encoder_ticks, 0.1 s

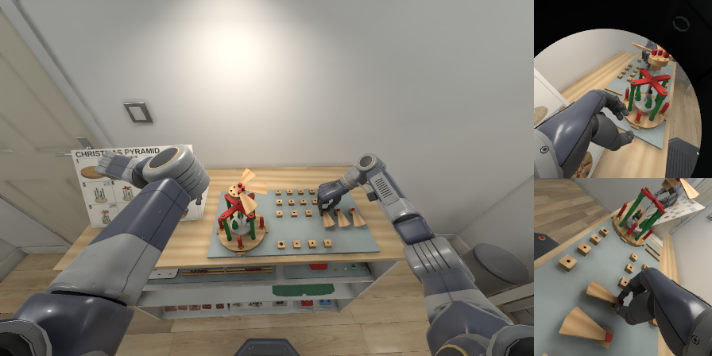R joints 35 61 -53 49 82 -94 -87, 564 -227 46, 0 0 -100, -4 100 0, 0, tips 15 36 123, 17 56 124, 6 45 63, -10 43 56, -22 42 51. L joints -3 92 108 64 -69 -116 -87, 498 255 152, -43 -44 -79, -72 70 0, 28, tips 15 -25 125, 24 -69 125, 7 -68 126, -10 -40 66, -22 -39 60. Torso joints 629. Base. Camera 120 0 617, 74 1 -67, 1 -100 0
2441,2747,1442,2607,2984,983,1061,0,15,36,123,17,56,124,6,45,63,-10,43,56,-22,42,51,2015,3100,3277,2777,1266,731,1056,28,15,-25,125,24,-69,125,7,-68,126,-10,-40,66,-22,-39,60,629,0,0,2048

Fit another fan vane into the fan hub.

2443,2752,1445,2614,2985,976,1068,0,17,50,119,19,42,119,6,45,63,-11,43,55,-21,42,51,2015,3100,3278,2777,1266,731,1055,28,15,-25,125,24,-69,125,7,-68,126,-10,-40,66,-21,-39,59,629,0,0,2048
